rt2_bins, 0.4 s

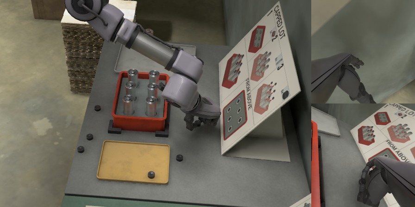R 435 -367 835, 0 -1 -100, 76 65 0, 7, tips 15 30 108, 22 59 109, 5 45 63, -12 43 55, -28 40 51. L 593 425 1036, 0 0 -100, -100 0 0, 96, tips 15 12 123, 26 -105 124, 5 -106 125, -16 -106 122, -40 -102 103. Base. Camera 345 -1256 1751, -3 73 -69, 100 8 4

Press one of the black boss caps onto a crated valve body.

0 100 128 189 128 128 128 255 128 128 128 128 128 128 128 128 128 128 128 128 128 128 128 128 128 128 128 128 128 0 128 128 128 128 128 128 128 128 128 128 128 128 128 128 128 128 128 128
